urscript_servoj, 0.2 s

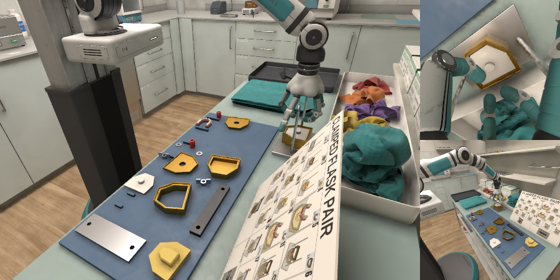R joints -1 65 61 -1 53 8, 751 7 105, 2 -2 -100, 99 -11 2, 29, tips 0 -22 133, 108 -35 133, 13 18 132, -14 18 133, -111 -36 131. Torso joints 730. Base. Camera 739 -759 496, -31 78 -54, 94 35 -4
servoj([-0.0145, 1.1322, 1.0726, -0.0209, 0.9183, 0.1362])
rq_move(208)
set_thumb([0.000, -0.022, 0.133])
set_index([0.108, -0.035, 0.133])
set_middle([0.013, 0.018, 0.132])
set_ring([-0.014, 0.018, 0.133])
set_little([-0.111, -0.036, 0.131])
set_torso([0.730])
set_base([0.000, 0.000, 0.0000])

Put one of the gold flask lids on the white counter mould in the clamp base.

servoj([-0.0138, 1.1161, 1.0761, -0.0207, 0.9347, 0.1353])
set_thumb([0.000, -0.022, 0.132])
set_index([0.112, -0.036, 0.130])
set_little([-0.112, -0.036, 0.130])
set_base([0.000, 0.000, -0.0001])
